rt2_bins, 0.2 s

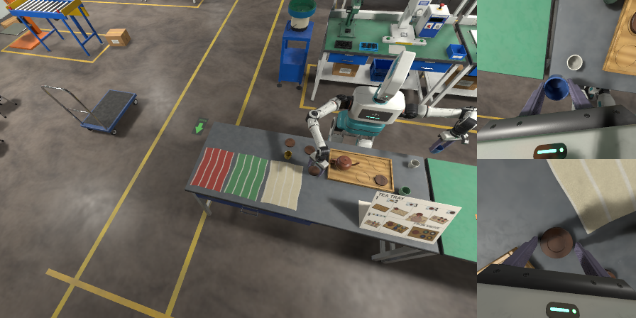R 576 -338 819, 0 0 -100, -64 -77 0, 97. L 314 402 978, 0 0 -100, 30 -95 0, 56. Base. Camera 1430 -566 2284, -48 -21 -85, -28 96 -8

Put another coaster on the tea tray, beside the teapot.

0 128 128 128 128 128 128 124 128 128 128 128 128 128 176 128 128 128
